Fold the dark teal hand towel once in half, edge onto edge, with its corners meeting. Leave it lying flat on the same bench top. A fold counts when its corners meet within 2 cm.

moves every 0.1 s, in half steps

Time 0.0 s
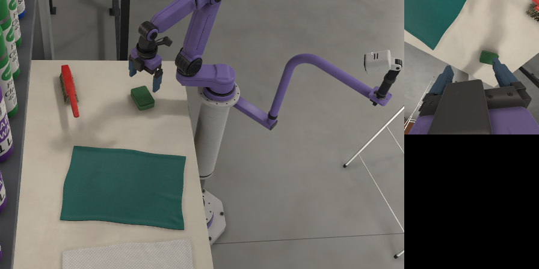C551 R491842583500600500421500561094e541774628

R500500500500500500497
R488502493
R471502482500502500491
R452506469
R436514459500504500482
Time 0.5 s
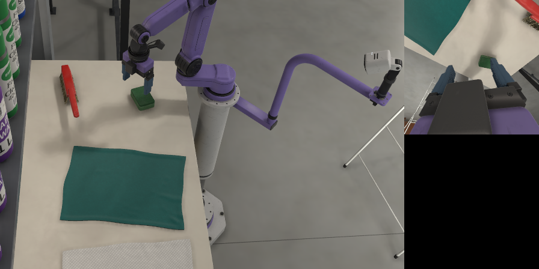C551 R483843578500600500421500562076e535773623

R424526452500506500500
R419536448500506502490
R418542450500506502500
R420548450498506502491
R422556450498508502500
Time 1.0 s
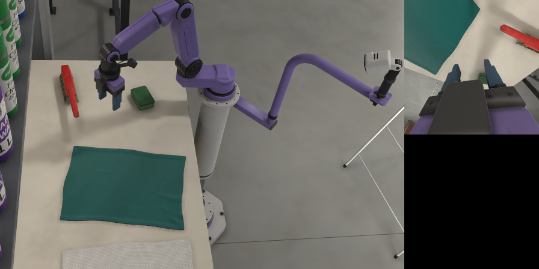C551 R461854564500600500425500566057e515775604

R426560454500508502491
R430564456500506502500
R434568459500506500495
R442568463498506500500
R452564467498504502497
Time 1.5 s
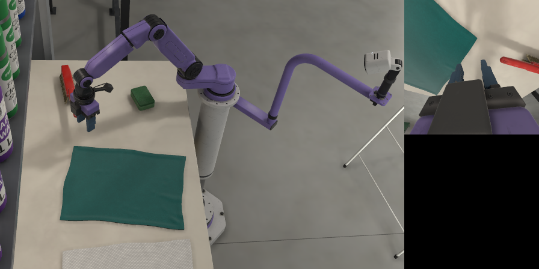C551 R444873553501600500429501571040e495786589

R463556476500504502500
R475548485
R484530491
R492512496
hold
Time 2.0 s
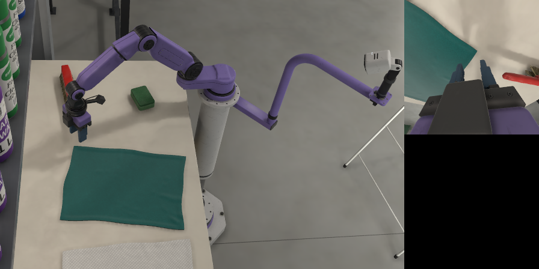C551 R439881550500600500430500572040e488794584

hold
R502502500
R500518496
R500536494
R498550494
R498556496
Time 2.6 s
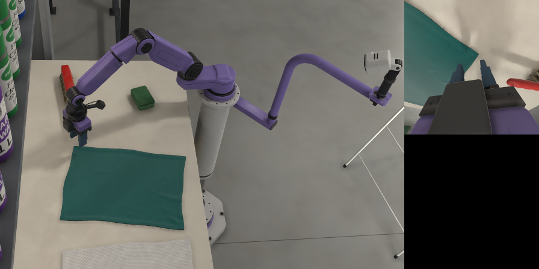C551 R439889549500600500430500572040e486797582

R500554496
R500546498
R500534500
R500524500
hold
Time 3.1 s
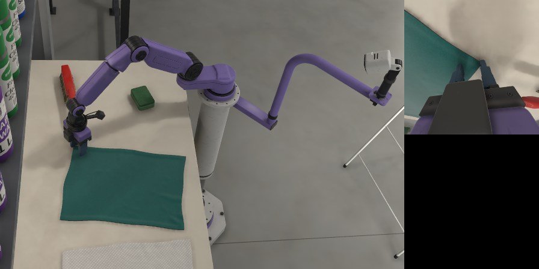C551 R439900549500600500430500572040e482802579

hold
R500506500
R500510500
hold
hold
R502506498500500500490
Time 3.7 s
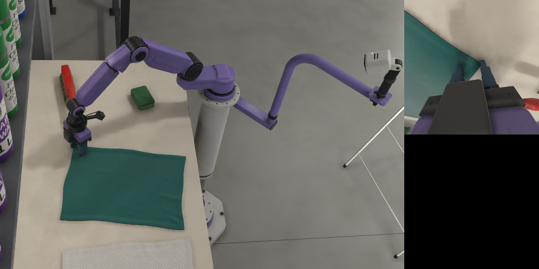C551 R439900549501600500430501572040e482802579

R504504496500500502490
R504504496500500502490
R504506496
R504506496
R504504498502500500490
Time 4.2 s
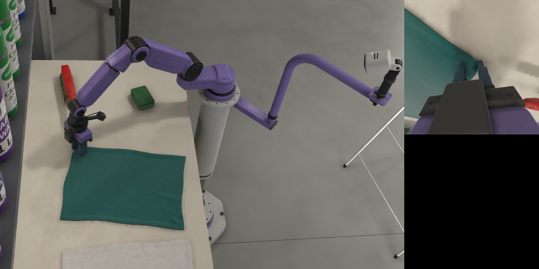C551 R439900548500600499430500572021e483802579

R504504498502500500490
R502506498500500500490
R502506498500500498490
R502504500500500500495
R502504500500498500495
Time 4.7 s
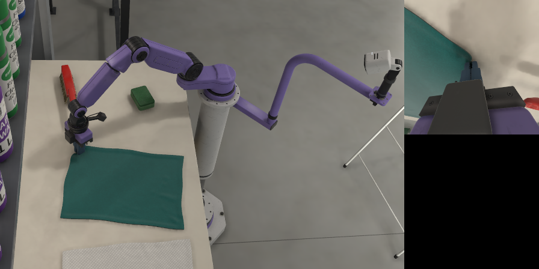C551 R440900547500600499430500572006e483801579

hold
R500506502502500500500
hold
R500506502500500500490
hold
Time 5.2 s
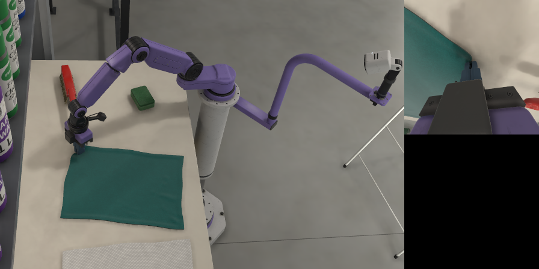C551 R440900547500600499430500572005e483801579

R502502502
R504484502
R506462500
R510438499502498500500
R518422501502496500500
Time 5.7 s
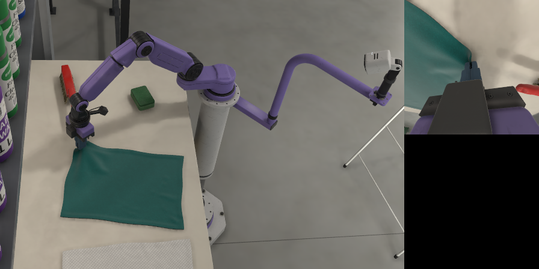C551 R442890547500600500430500571004e486797580

R528412501500494500500e539458528
R538410500500490498500
R550414501500490498500
R564424499500490500500
R578440500500488500500
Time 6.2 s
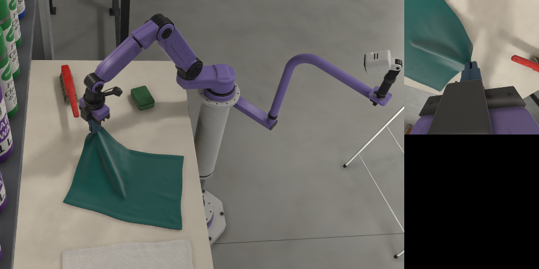C551 R455867548499600499424500565004e500784588

R590458501502488498500
R596480499502488498500
R600500499500488500500
R600518499500488500500
R596530499500488498500
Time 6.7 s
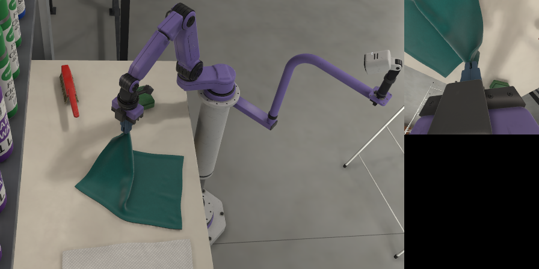C551 R482866547499600500417499556004e517776594

R592540501500488498500
R590548501500488498500
R584554500500488498500
R578556500500490500500
R568554500500492500500
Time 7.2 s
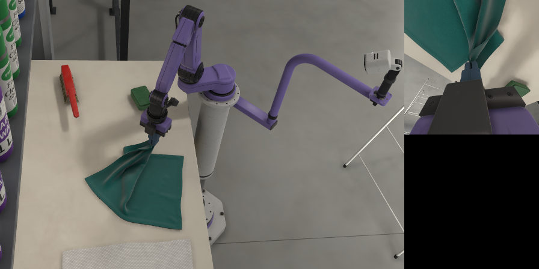C551 R506880547499600500412499547004e524775592

R558548501500492498500
R546540500500494498500
R536530500500496500500
R520518501
hold
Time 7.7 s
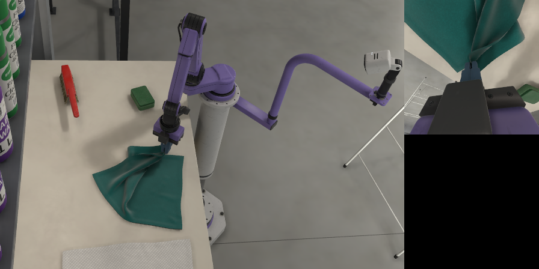C551 R515888548500600500410500543004e526776585

hold
hold
hold
R516512499
R532526498
R538532500e507512472
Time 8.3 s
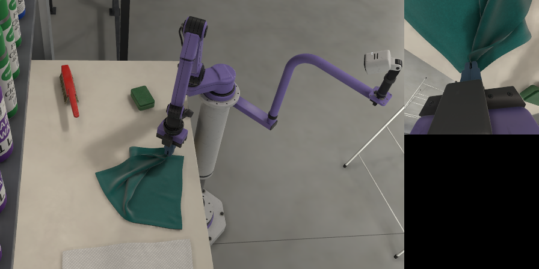C551 R520892547500600500410499544004e527777582

R538532500e505514474
R530528500
R520520501500500498522
R510510501
R504502500
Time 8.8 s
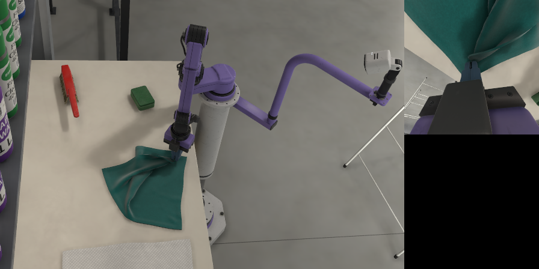C551 R525897547500600500410500544007e529779576

R502500500
hold
hold
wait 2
R498482500
R494462498
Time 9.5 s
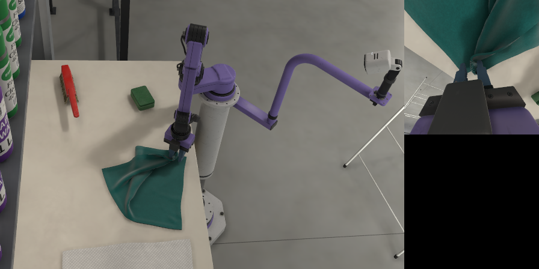C551 R525896547500600500410500544026e529779578

R482448493
R469440488500498500503
R451440481
R435446475500498500505
R423458470500496502500
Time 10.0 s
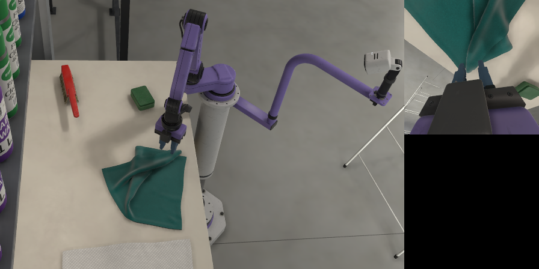C551 R515880543501600500409501542031e527775589

R417468470500496502500e466510496
R413478469500496500500
R412484467500496500505
R414492465500496502500
R414498465500496502500
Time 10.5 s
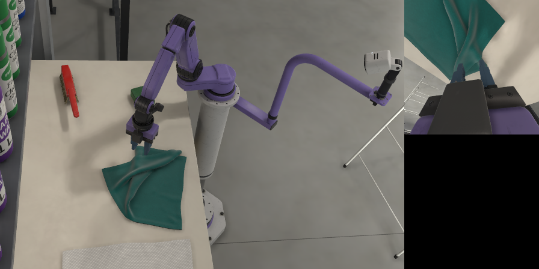C551 R491874534500600500408500539036e516780584

R416504468500496500500
R419508470500496500503
R427512472
R439516477
R451516481498498502500
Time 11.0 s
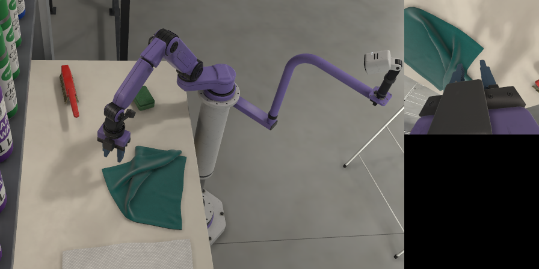C551 R470877526501600501407501536039e504788574

R463514484
R478508491
hold
hold
hold
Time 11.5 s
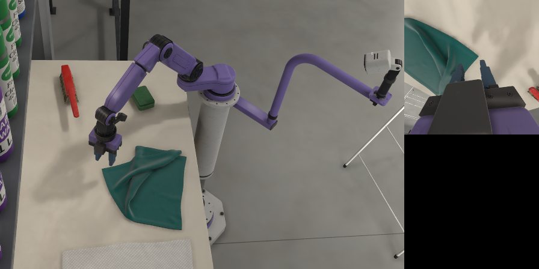C551 R465879524500600500406500535039e501791572

R504520506500502500500
R505542512500504500500
R507558514500506500500
R507566512500506500500
R505564510500504500500
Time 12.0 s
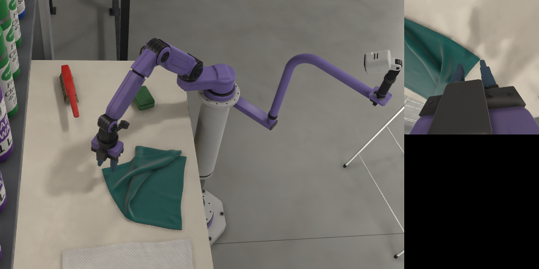C551 R466892527500600500408500539039e499794570

R502554506
R502540502
R502528500
R502514498
R502504498500500500490
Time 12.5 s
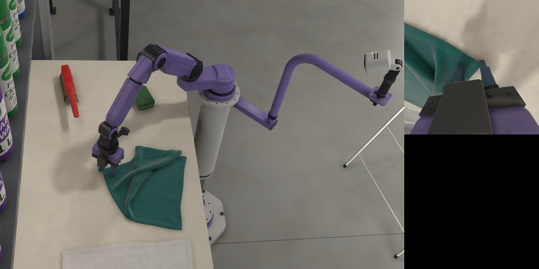C551 R467900528500600500408500540039e497798568

R502504498500500500490
R504504498500500500490
hold
R506504498
R504504500502500500490
R504504498502500500490
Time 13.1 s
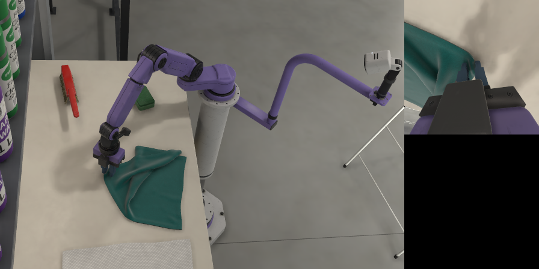C551 R468900527500600500408500540019e497798567

R502504500500500500491
R504504500500500500491
R502506500500500500495
R502506500500500500495
hold
hold
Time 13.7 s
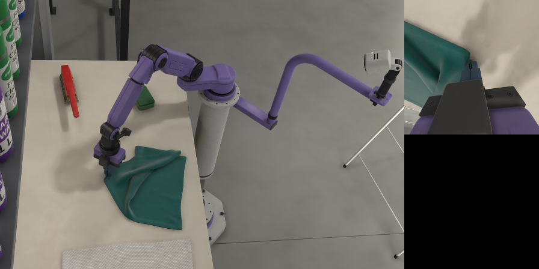C551 R468900527500600499408500540005e498797567

R512490507
R525472511
R544460504502504500500
R560454495502508500500
R571458482500512500500
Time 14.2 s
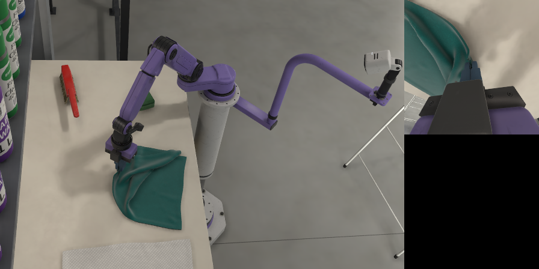C551 R479891527500600500410500544005e505790570

R576464472500514500500
R578472464500514500500
R576478458500514498500e539492488
R576484454500516498500
R575488450500516500500
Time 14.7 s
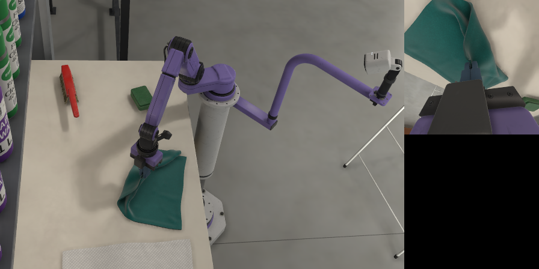C551 R500885516500600500417500556005e517786567

R573492446500516500500
R569498446500516498500
R567502441500516498500
R565508439500516500500
R557512441498512500500
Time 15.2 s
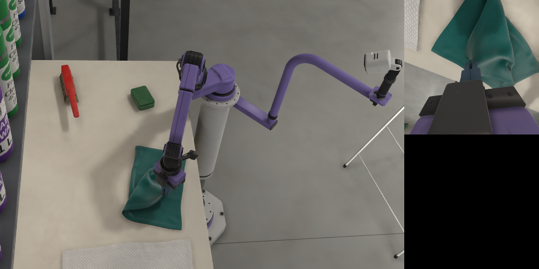C551 R519885500500600501426500567005e527789556

R549514446498510500500
R538516454500508500500
R526514463500506500500
R513508479
hold
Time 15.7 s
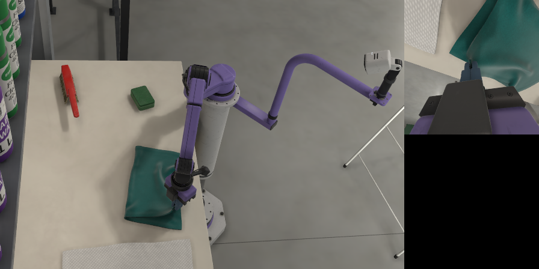C551 R527888490500600500430500571005e532794547

hold
hold
R505512484
R510526468
R510532460
R508532460
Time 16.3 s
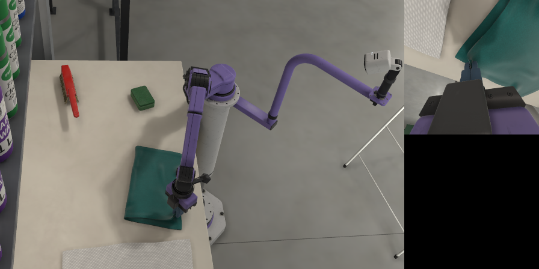C551 R528893485500600501430500571005e533799541

R504528468498502500500
R499522480498502500521
R499510490
hold
hold
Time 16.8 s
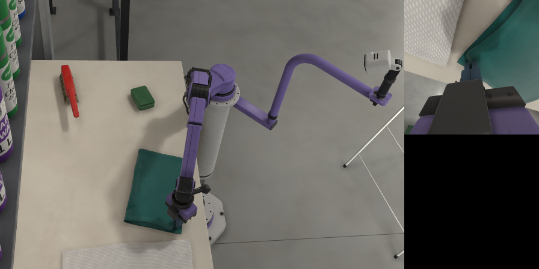C551 R529897480500600500430500572014e534804536

hold
R500500500
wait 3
R511500491
R521502479
R527502473
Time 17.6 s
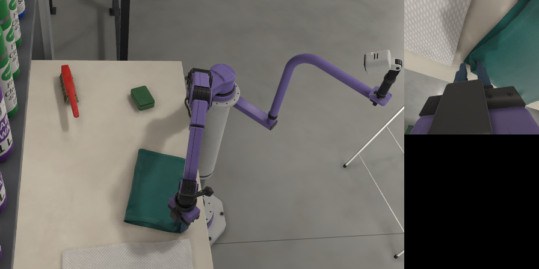C551 R532898477500600500431500572026e535805535

R527502473
R527500473
R523496475
R515476485
R506454494500500500507
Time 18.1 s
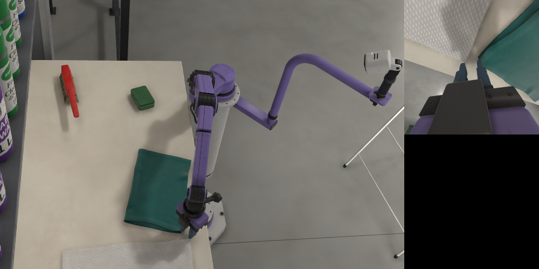C551 R537894471500600500431500572026e539808531

R502434506500508500500
R497424518500518500516e494462534
R490422532500526500500
R486426543500530500525
R485434553500530500500
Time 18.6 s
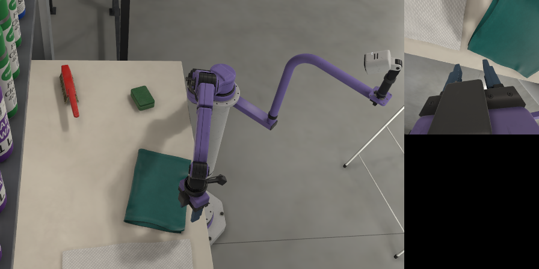C551 R535874479500600499447500585051e538796541

R483444559502530500506
R487454555502526500500
R487466551500520500503
R488474545500516500500
R490482536502512498500
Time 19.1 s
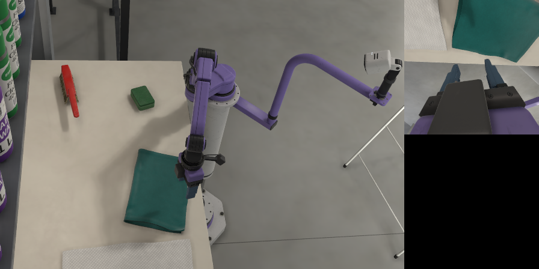C551 R532863493500600500466500594060e536785556

R497490520
hold
hold
hold
hold
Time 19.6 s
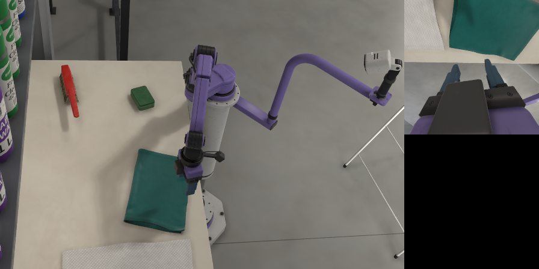C551 R531862495500600500467500594060e536784558

hold
hold
hold
hold
hold
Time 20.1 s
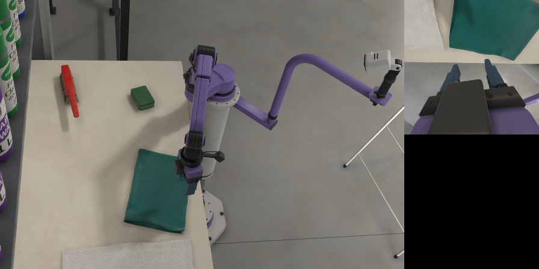C551 R531862495500600500467500594060e536784558

done
